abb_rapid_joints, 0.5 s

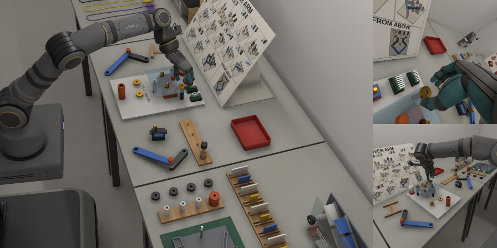R joints 7 36 40 70 -60 81 93, 583 67 83, 1 1 -100, 56 -83 0, 36, tips 13 15 105, 17 63 106, 3 64 106. Torso joints 347. Camera 353 -1159 1134, 14 69 -71, 99 -16 4
MoveAbsJ [7.3,36.3,40.3,69.6,-60.0,81.0,92.5], vmax, fine, tool0;
g_MoveTo 36.4;
Set_thumb [12.8,14.8,104.5];
Set_index [17.4,63.5,105.6];
Set_middle [3.1,64.2,105.5];
Set_torso [347.4];

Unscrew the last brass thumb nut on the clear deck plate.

MoveAbsJ [4.6,39.4,38.7,67.4,-61.0,84.7,99.0], vmax, fine, tool0;
Set_thumb [12.9,14.9,104.6];
